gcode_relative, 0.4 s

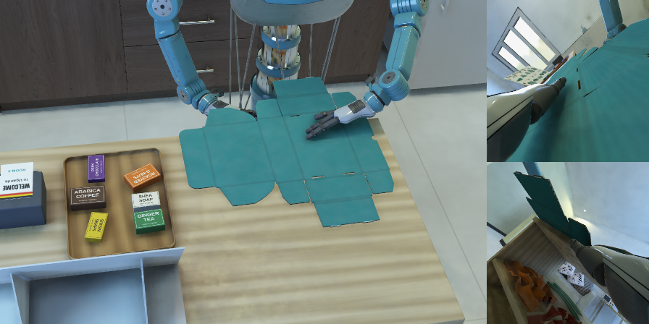R 350 -176 686, 59 43 -68, 56 40 73, 29, tips 56 104 74, 27 142 99, 5 153 102. L 454 56 759, 8 -29 -95, -27 92 -30, 30, tips 55 -104 74, 26 -143 98, 4 -154 101. Base. Camera 1845 -530 2222, -67 16 -73, 18 98 5

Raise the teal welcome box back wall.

T1 G91 G1 X7.6 Y1.7 Z31.2 A-0.5 B0.3 C1.5 S28.5
T2 G91 G1 X-0.6 Y-0.3 Z-8.8 A0.0 B-0.1 C-0.5 S28.0
T2 M100 (index) 0.0 -0.3 -1.3
